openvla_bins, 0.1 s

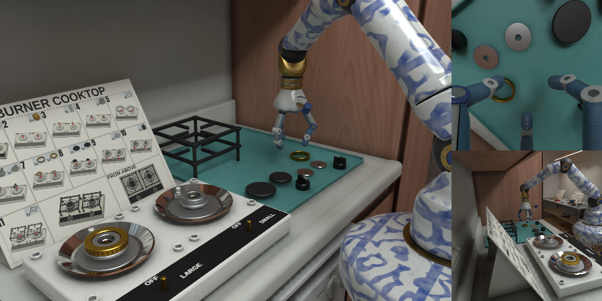R 176 -28 1157, 2 93 36, -98 -6 19, 67, tips 0 -42 147, 36 21 146, -36 21 146. Base. Camera 472, -2 -93 -36

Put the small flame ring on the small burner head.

136 132 139 128 128 128 120 128 128 128 128 128 128 128 128 128 128 128 128
